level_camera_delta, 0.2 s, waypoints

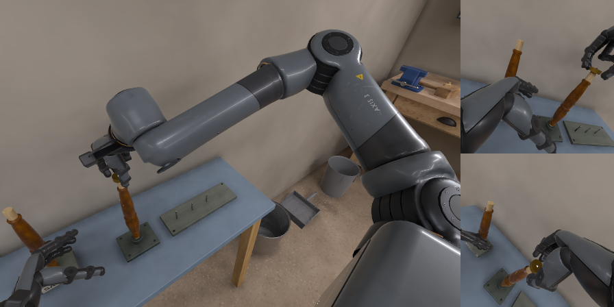R -224 391 377, 1 100 0, -79 0 61, 36, tips 16 20 124, 26 73 125, 6 73 125, -13 41 66. L -278 515 254, 53 51 68, 79 0 -61, 96, tips 17 13 122, 29 -106 123, 6 -107 125, -18 -107 121. Base. Camera 676, 5 63 78, 100 -9 0

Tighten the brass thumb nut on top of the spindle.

R499500500499452500499t500500500i500500500m500500500r500500501 L500500500 B500500500
